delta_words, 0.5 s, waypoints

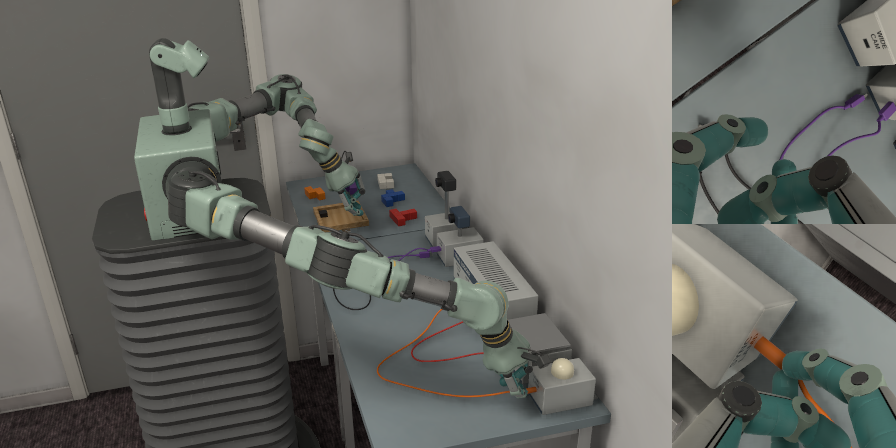R 303 979 1135, 37 92 10, -90 38 -22, 14, tips 0 28 102, 7 4 146, -7 5 147. L 7 895 1831, 46 88 7, 88 -47 12, 32, tips 0 -29 103, 18 -10 146, -19 -10 146. Base. Camera 1033, -3 46 89, 100 7 0

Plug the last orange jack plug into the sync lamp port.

R left 4 down 2 tipaway 0 close 5t500500501i490499495m509499496 L right 0 tipaway 0 open 1t500500500i500500500m500500500 B500500500
